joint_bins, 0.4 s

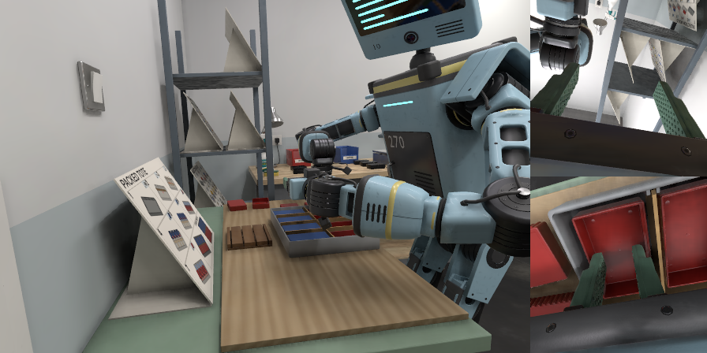R joints 85 34 -91 124 -110 89 -92, 330 -108 50, 0 0 -100, -3 100 0, 30. L joints 50 47 -48 103 -38 47 -84, 439 89 191, 4 -100 0, 100 4 0, 82. Torso joints 490. Base. Camera 610 909 344, -8 -98 -16, -99 9 -5

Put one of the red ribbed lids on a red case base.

141 138 138 131 147 134 139 70 128 128 128 127 128 128 128 190 128 128 128 128
